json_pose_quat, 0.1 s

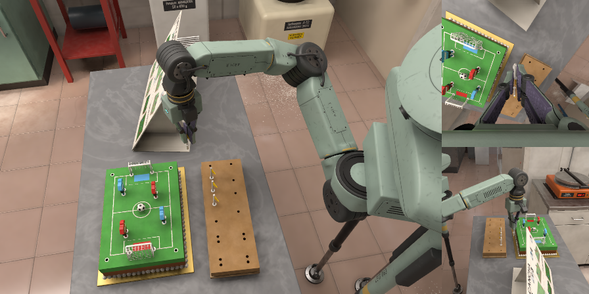R 669 -76 202, -1 0 -100, -72 -69 1, 4. Base. Camera 461 481 907, 12 -60 -79, -98 -20 0
{"arm": {"position": [0.669, -0.076, 0.202], "rotation": [0.000, 0.920, -0.392, -0.006], "gripper": 0.004}, "base": [0.000, 0.000, 0.000]}

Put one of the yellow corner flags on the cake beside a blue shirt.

{"arm": {"position": [0.729, -0.054, 0.205], "rotation": [0.001, 0.895, -0.445, 0.000], "gripper": 0.000}}
